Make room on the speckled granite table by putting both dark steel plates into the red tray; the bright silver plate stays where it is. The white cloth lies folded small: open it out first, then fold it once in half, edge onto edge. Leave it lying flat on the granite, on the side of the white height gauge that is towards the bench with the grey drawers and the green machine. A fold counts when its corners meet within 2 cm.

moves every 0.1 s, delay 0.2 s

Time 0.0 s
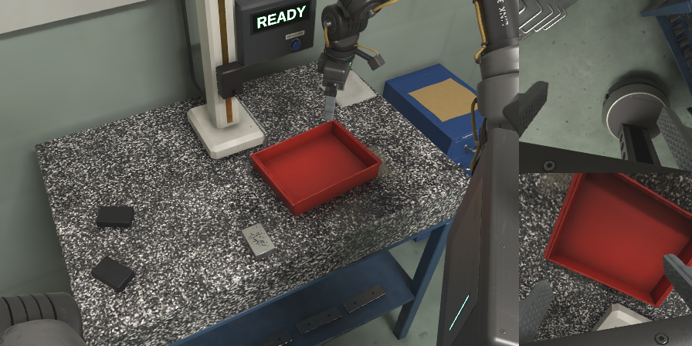C546 R547682482500600500468500405110e603583477 L442669290500600500533500595110e492590254

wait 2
R502500501
R504500503499500501500
R507500504499499502500
R510501506498499502500
R513502506498498502500
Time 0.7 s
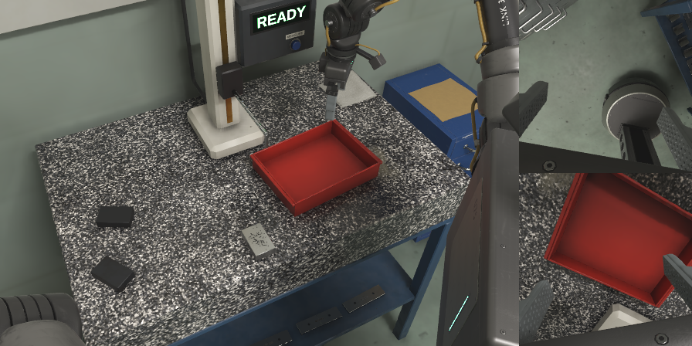C546 R547682483499600499468499405110e604583478 L442669290500600500533500595110e492590254

R515503507497498503500
R516505506496497504500
R517508505496496505500
R517510503495495505500
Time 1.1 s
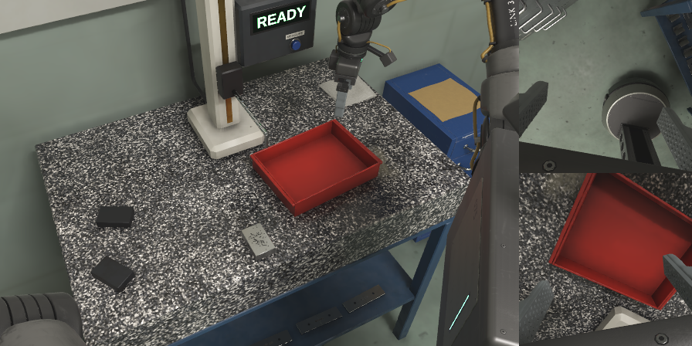C546 R553683485495600495471494405110e612586481 L442669290500600500533500595110e492590254

R517513500494494506500
R515516496493493507500
R512520491493491507500e529534511
R508523486492488508500e525541512
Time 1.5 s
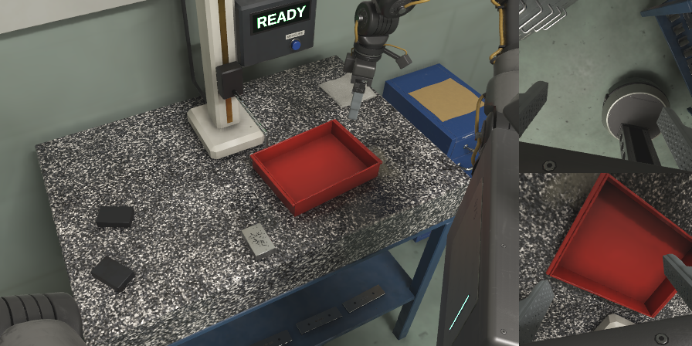C546 R559687486488599488478486404110e625595485 L442669290500600500533500595110e492590254

R504525481492486509500e522545512
R498526476491485510500e515547511
R493525471491483511500e508550510
R488525465492480513500e503553509
